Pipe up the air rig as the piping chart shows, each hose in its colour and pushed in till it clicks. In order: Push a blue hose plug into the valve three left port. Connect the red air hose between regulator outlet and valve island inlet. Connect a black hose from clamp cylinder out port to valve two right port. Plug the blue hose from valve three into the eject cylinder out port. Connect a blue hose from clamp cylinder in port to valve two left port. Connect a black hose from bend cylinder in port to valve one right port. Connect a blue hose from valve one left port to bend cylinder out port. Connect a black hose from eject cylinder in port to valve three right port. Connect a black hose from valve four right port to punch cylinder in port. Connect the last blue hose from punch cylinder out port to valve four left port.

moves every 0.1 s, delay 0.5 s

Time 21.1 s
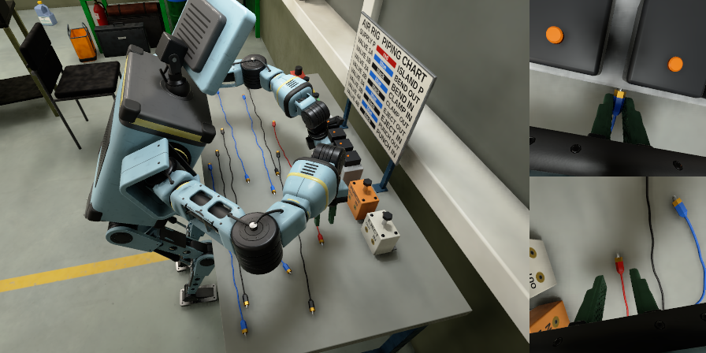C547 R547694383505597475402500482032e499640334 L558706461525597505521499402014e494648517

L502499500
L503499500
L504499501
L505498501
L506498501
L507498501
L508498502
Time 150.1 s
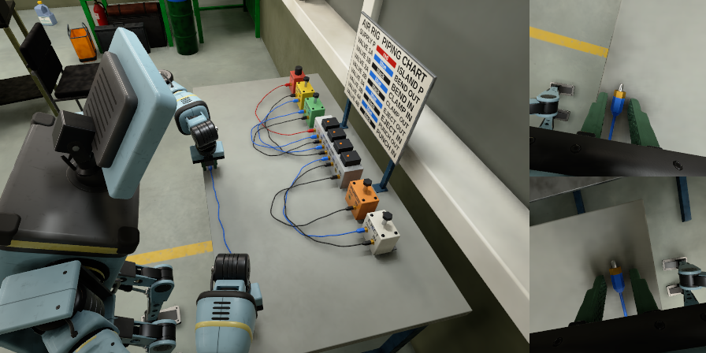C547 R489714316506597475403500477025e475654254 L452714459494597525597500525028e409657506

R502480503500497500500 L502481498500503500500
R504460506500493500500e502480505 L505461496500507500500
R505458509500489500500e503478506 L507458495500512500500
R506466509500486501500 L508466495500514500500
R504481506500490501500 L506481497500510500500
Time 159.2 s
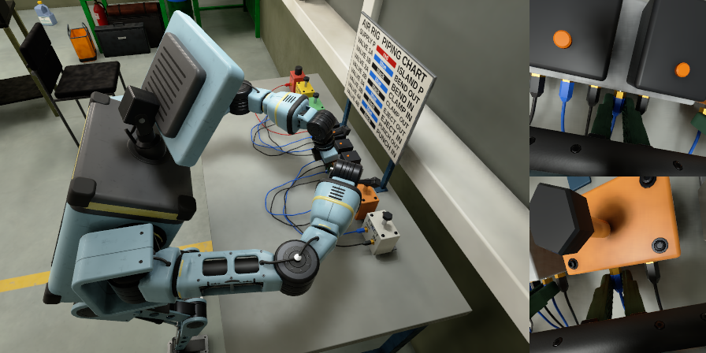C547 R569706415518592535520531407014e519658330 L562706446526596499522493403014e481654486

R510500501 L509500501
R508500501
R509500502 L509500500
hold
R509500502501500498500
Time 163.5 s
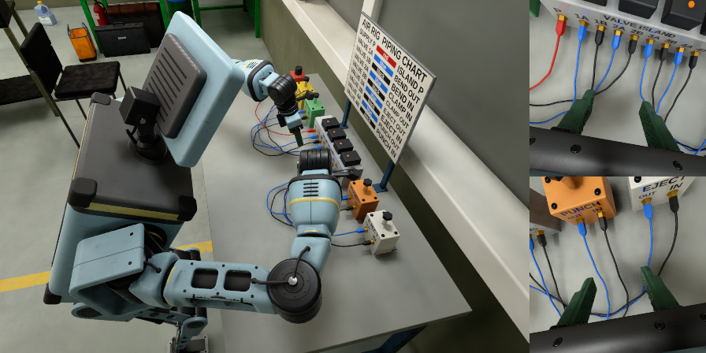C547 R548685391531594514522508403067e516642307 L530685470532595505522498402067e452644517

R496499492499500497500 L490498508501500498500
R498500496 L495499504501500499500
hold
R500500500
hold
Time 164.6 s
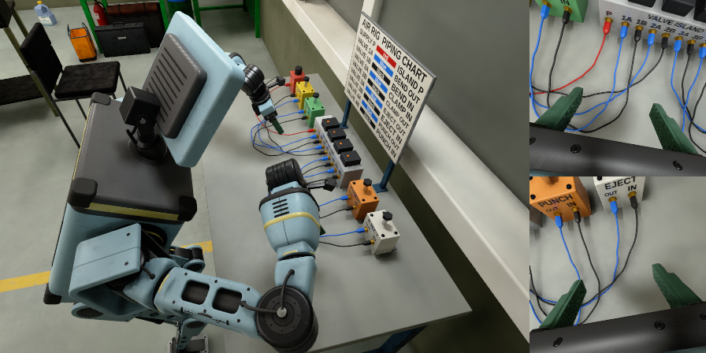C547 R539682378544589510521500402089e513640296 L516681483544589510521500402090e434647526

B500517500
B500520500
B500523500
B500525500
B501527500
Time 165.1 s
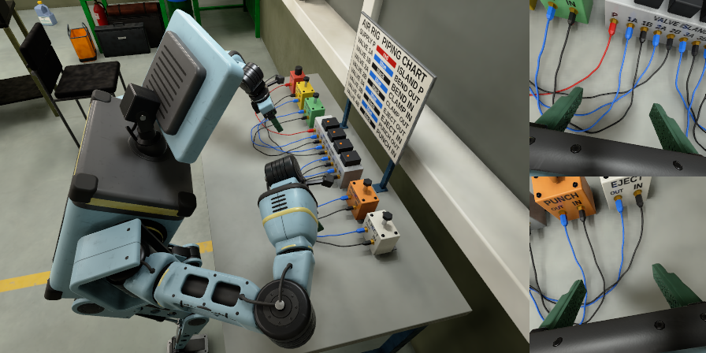C547 R538682383544589510522500402089e512640301 L515681487544589510521500402090e433647531

B501529500
B500531500
B500533500
B501535500
B501536500
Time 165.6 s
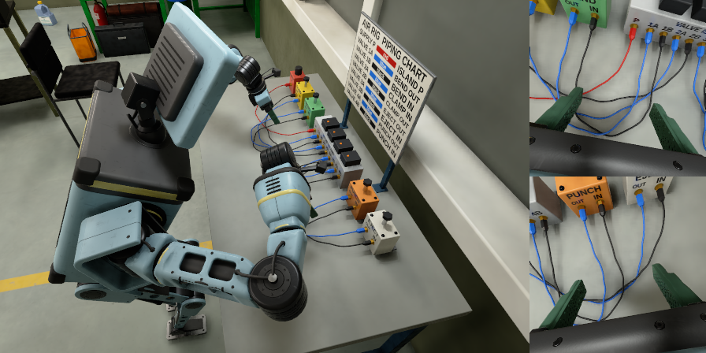C547 R535682395544589510522500402089e509640313 L512681500544589510521500402090e430647544

B500537500
B500538500
B500538500
B501539500
B501539500
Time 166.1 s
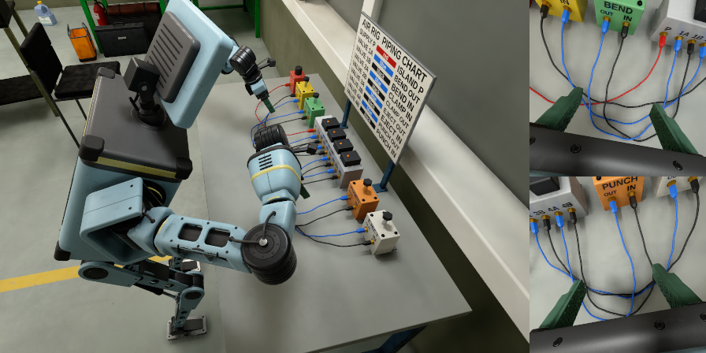C547 R531682414544589510522500402089e505640332 L508681518544589510521500402090e426647562

B501538500
B500537500
B500537500
B501536499
B501535500
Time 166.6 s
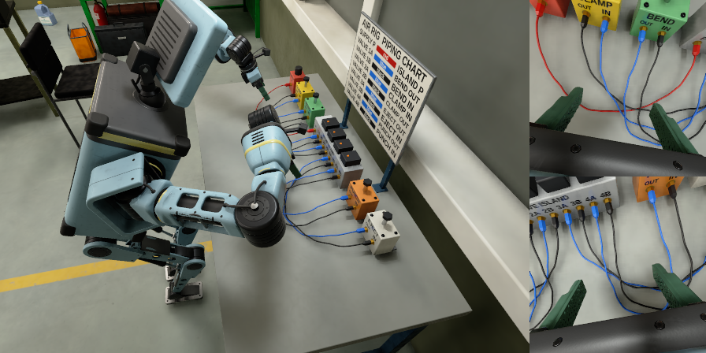C547 R527682435544589510521500402089e500640352 L504681539544589510521500402090e421647583

B500533500
B500532500
B500530500
B501528500
B501525500
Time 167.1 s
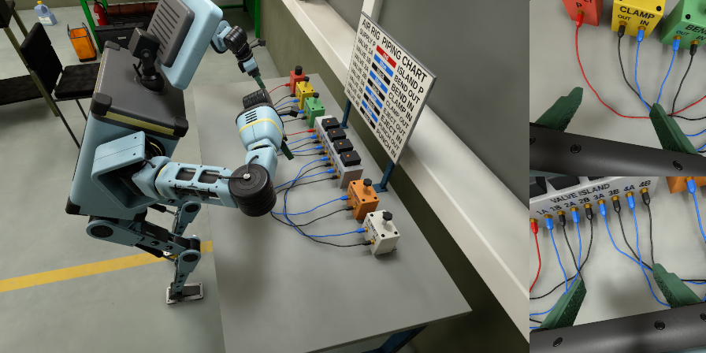C547 R522682456544589510521500402089e496639372 L499681560544589510521500402090e417647602

B500522500
B500519500
B500517500
B500514500
B500511500
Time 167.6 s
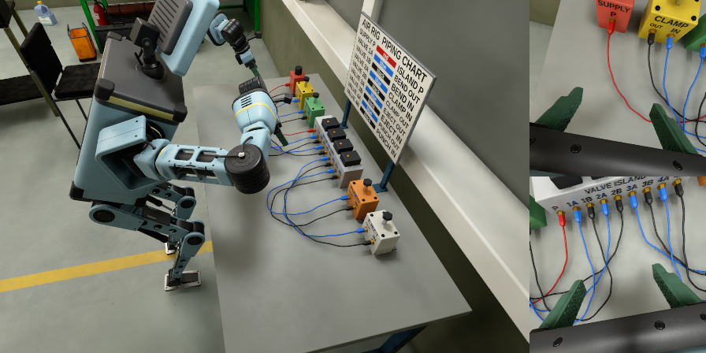C547 R519682470544589510521500402089e492639388 L496681574544589510521500402090e414647618

B500508500
B500505500
hold
hold
R501500499500500500486 L501500500500500500487
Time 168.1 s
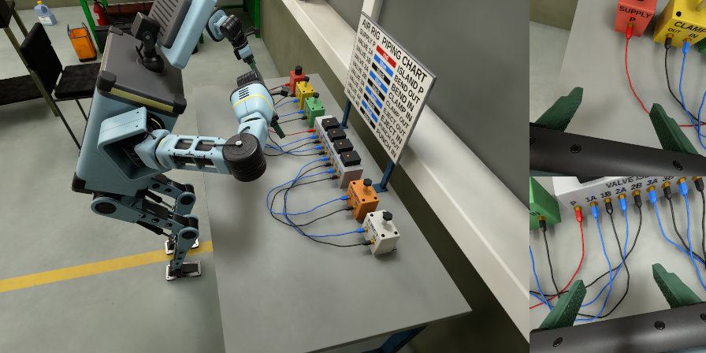C547 R517682479544589510521500402089e490639396 L494681583544589510521500402090e412647626

R505500497500500502500 L505500501500500502500
R511501496499500503476 L510501502499500503481
R519502493499500505500 L517502502499500505500
R524503491499500506485 L522503502499500507487
R528504488499500507500 L526505502498500507500
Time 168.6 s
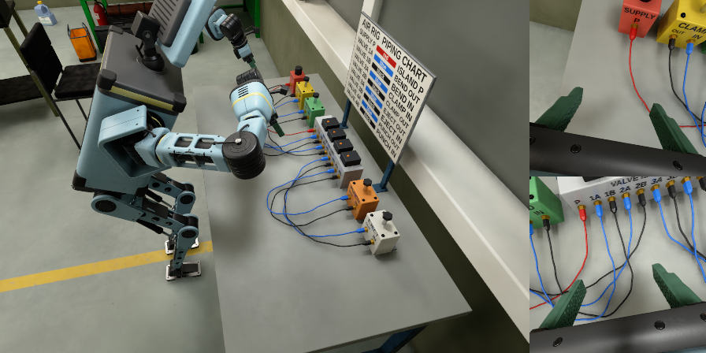C547 R517682479544589510521500402086e490640397 L494681584544589510521500402084e411647628

R531506488498500507485 L528508502498500507487
R531509489498500506500 L528510503499500507500
R530511490499500506488 L528511503499500506490
R531512491499500504500 L529512503499500504500e523500485
R532513494499500503500 L528515503
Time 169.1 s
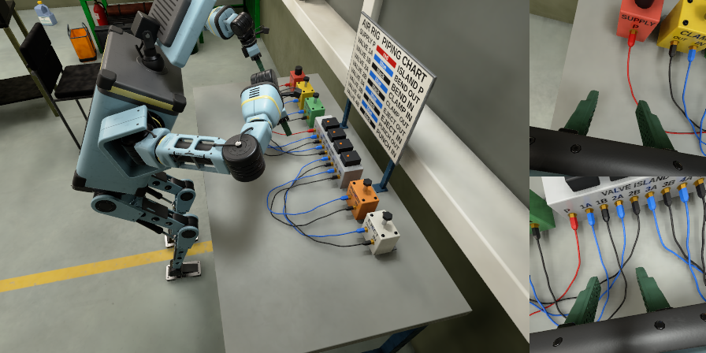C547 R529683474534594508521500402040e490642396 L505683585534594507521500402045e422646623

R531517496e504506511 L526517503
R528518496 L525518503500500500500
R522518497 L520518503
R517517499 L516516503
R512513500 L511513503
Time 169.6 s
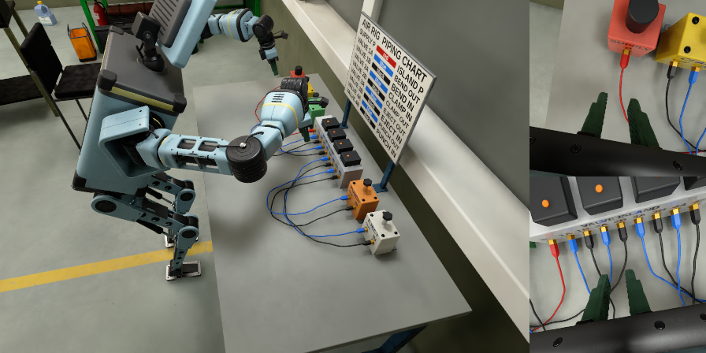C547 R544689470525597505522500402021e492646401 L519689587525597505521500402028e435647615

R508509500 L507508502
R504505500 L503504500
hold
hold
hold
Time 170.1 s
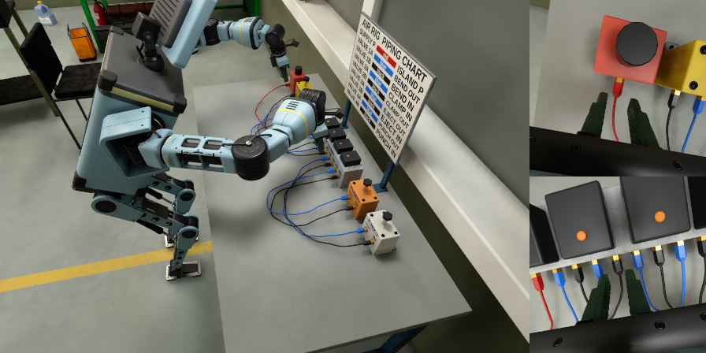C547 R556698469525597505521500402021e494650406 L529698588525597505521500402028e442651609

R501502500 L501502501
R501505501 L502504501
R501507501 L502507501
R501507501 L503508502
R502508501 L503509501
R502509501 L502509500
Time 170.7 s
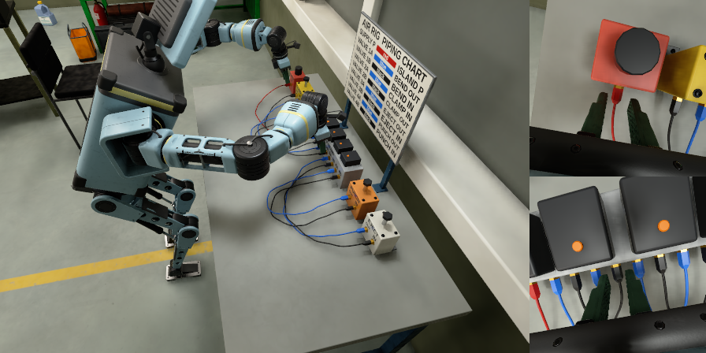C547 R557700469525597505521500402021e494650406 L530700589525597505521500402028e443652609

R502508500 L501507500
R501505500 L501504501
L500502501
L500501500
hold
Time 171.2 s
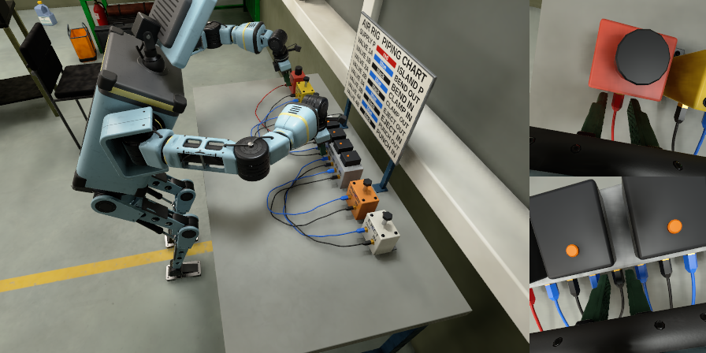C547 R558704469525597505521500402021e495652407 L532704589525597505521500402028e444654608

R501500500500500500478 L500500500500500500472
hold
R500500500
hold
hold
hold
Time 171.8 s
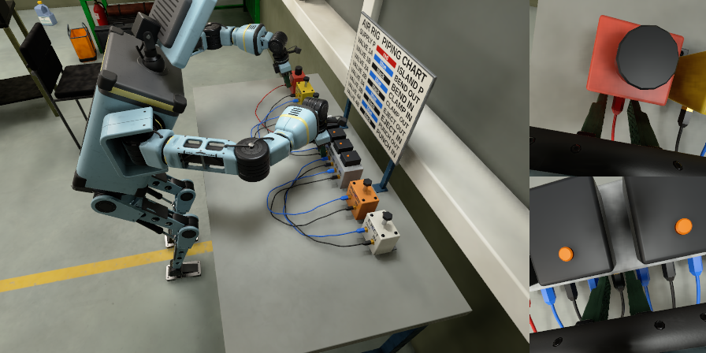C547 R558705469525597505521500402021e495653407 L532705589525597505521500402028e444655608

hold
R501500500 L501500501
R502500500 L502500501
R503500501 L504500501
R505500501 L506500502
R507500501 L508500502
R508500501 L509500502
R508500502 L510500503
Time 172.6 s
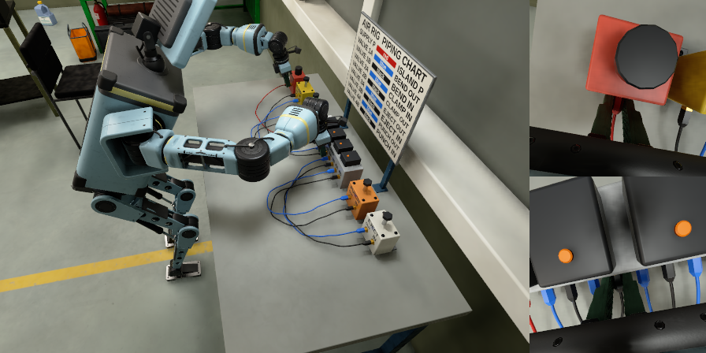C547 R558705469525597505522500402014e495653408 L532705589525597505521500402014e444655608

R509500502
hold
hold
R506500501 L508500502
R504500500 L505500502e496496503
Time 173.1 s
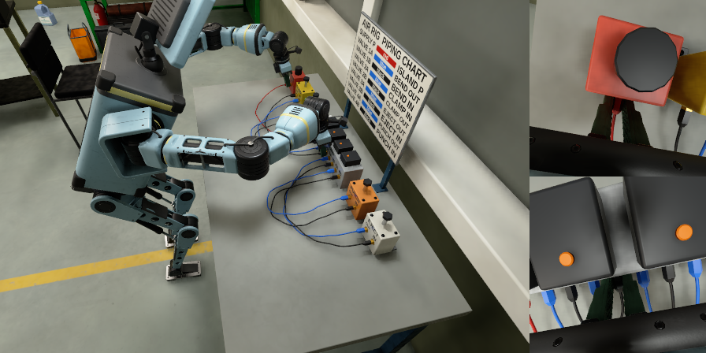C547 R559705469524597505522500402014e495653409 L532705589523597505521500402014e445655606

R501500500 L502500501
R499500500 L499500500
hold
R499500499
hold
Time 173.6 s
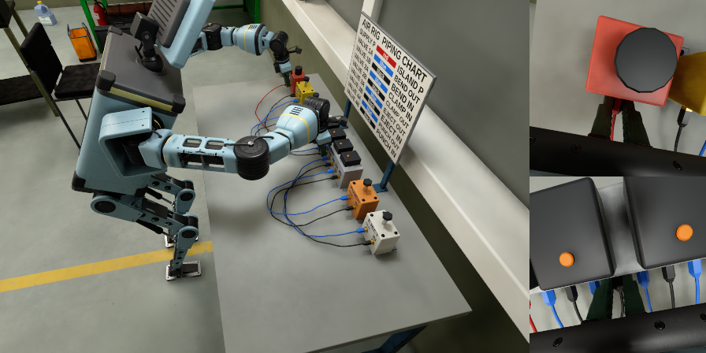C547 R559705469524597505522500402014e495653409 L532705589523597505521500402014e445654607

L499500500
R499500500500500500514 L499500500500499500514
R498500500500500500507 L499500500500499500507
L499500500500500500500
hold
hold
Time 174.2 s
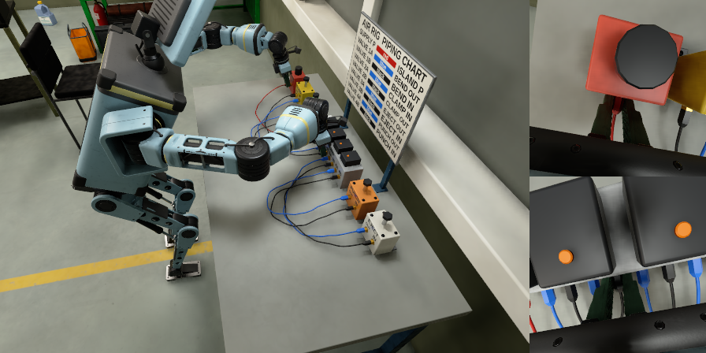C547 R559705469526597506522500402014e495652407 L532705589525597505521500402015e444654608

hold
R499493500 L499493499
R497485499 L497486499
R494478497 L493479498
R490475495 L488475497
R481475490 L481473493
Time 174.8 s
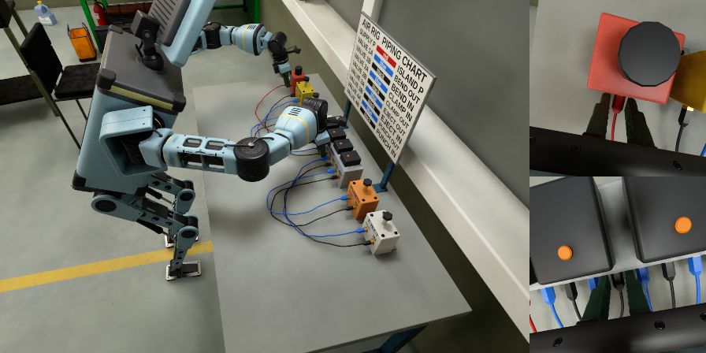C547 R558705469526597506522500402021e494652407 L531705589525597506522500402021e443654608

R474478485500500500516 L474476490500500500516e484487513
R471481483 L470480488
R470482482500500500530 L469484487500500500526
R470483482500500499500 L469484486500500499500
R470486482501500498518 L469485486501500498517
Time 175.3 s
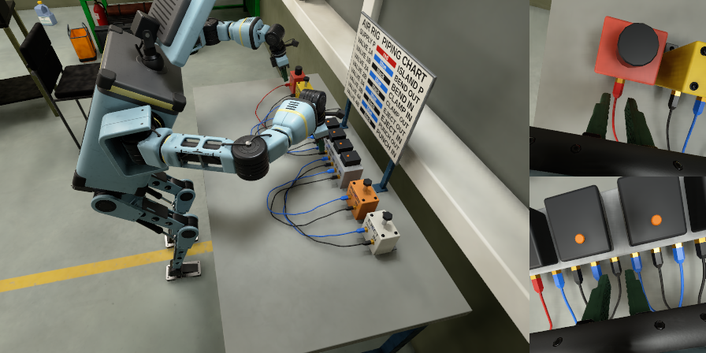C547 R553694467526596506522500402021e493647402 L526694587526597506522500402021e440650611

R470487482501500496500 L469486486501500496500
R470487482501500494517 L470488486501500494518e479494512
R473490485501500494500 L474491488501500494500
R478493489501500495517 L479493490501500494518
R485496492501500496500 L485495493501500496500
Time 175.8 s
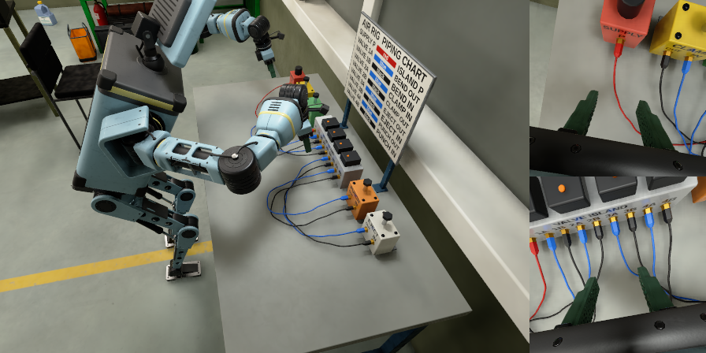C547 R536685457528596506522500402067e486644386 L509684580528596507522500402066e430646618

R491496494501500497500 L491496496501500497500
R496498496 L495499497
L498500499
R500500500500500500500
hold
